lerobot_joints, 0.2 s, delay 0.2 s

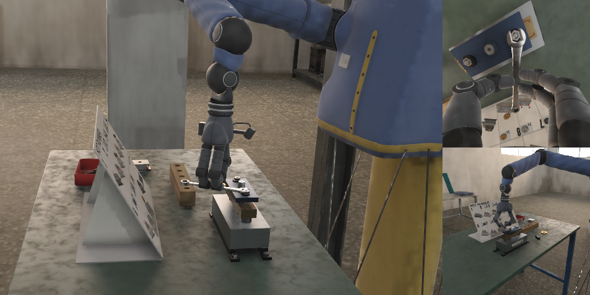R joints 105 0 -106 93 -70 11 135, 696 231 139, 4 5 -100, 66 75 6, 5, tips 0 -14 159, 15 13 161, -15 14 161. Torso joints 725. Base. Camera 1184 1355 604, -39 -88 -29, -92 39 5
{"j1.pos": 104.6, "j2.pos": -0.1, "j3.pos": -106.4, "j4.pos": 93.5, "j5.pos": -70.1, "j6.pos": 11.0, "j7.pos": 135.1, "grip.pos": 4, "thumb_x.pos": 0.0, "thumb_y.pos": -14.4, "thumb_z.pos": 159.3, "index_x.pos": 15.2, "index_y.pos": 13.3, "index_z.pos": 160.7, "middle_x.pos": -15.2, "middle_y.pos": 13.9, "middle_z.pos": 161.1, "t1.pos": 725.0, "forward.pos": 0.0, "left.pos": 0.0, "turn_left.pos": 0.0}

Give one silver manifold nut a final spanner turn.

{"j1.pos": 104.0, "j2.pos": 1.0, "j3.pos": -105.2, "j4.pos": 95.5, "j5.pos": -71.6, "j6.pos": 9.8, "j7.pos": 143.8, "grip.pos": 0, "thumb_x.pos": 0.0, "thumb_y.pos": -4.0, "thumb_z.pos": 151.5, "index_x.pos": 15.2, "index_y.pos": 1.0, "index_z.pos": 153.5, "middle_x.pos": -15.2, "middle_y.pos": 0.7, "middle_z.pos": 153.2, "t1.pos": 725.0, "forward.pos": 0.0, "left.pos": -0.1, "turn_left.pos": 0.0}
